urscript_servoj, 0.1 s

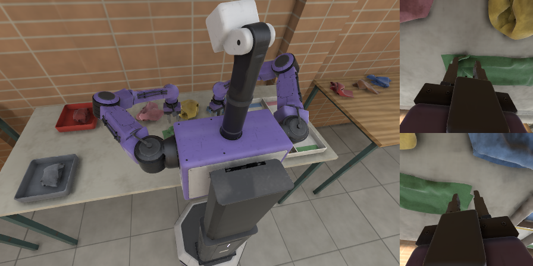R joints 116 22 41 99 -51 -60 51, 492 -124 860, 0 0 -100, 39 -92 -1, 35. L joints 97 37 67 98 -62 -84 75, 502 140 872, 0 0 -100, -15 -99 0, 38. Torso joints 754. Base. Camera -283 189 1667, 63 -17 -76, -23 -97 3
servoj([2.0173, 0.3910, 0.7233, 1.7312, -0.8840, -1.0476, 0.8897]) # right
rq_move(160) # right
servoj([1.6999, 0.6455, 1.1672, 1.7171, -1.0868, -1.4639, 1.3142]) # left
rq_move(153) # left
set_torso([0.754])
set_base([0.000, 0.000, 0.0000])

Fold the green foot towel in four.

servoj([2.0105, 0.3593, 0.6993, 1.7146, -0.8768, -1.0101, 1.0217]) # right
servoj([1.6687, 0.6521, 1.1893, 1.7133, -1.1078, -1.4739, 1.1262]) # left
set_torso([0.755])
set_base([0.000, 0.000, 0.0006])
